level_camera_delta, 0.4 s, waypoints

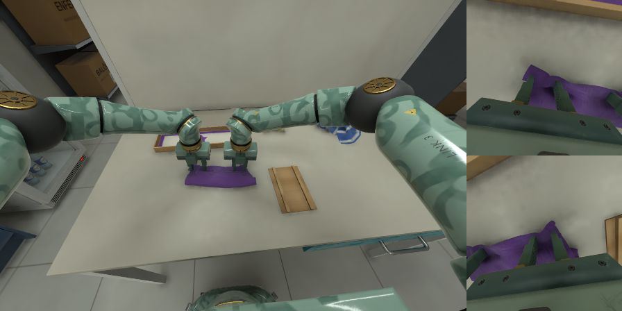R 24 492 369, 0 100 0, 100 0 -4, 28. L -137 493 370, 0 100 0, 100 0 -1, 40. Base. Head -6 49. Camera 1308, 0 75 66, 100 0 0

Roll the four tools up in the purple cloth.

R500503500 L500502501 B500500500
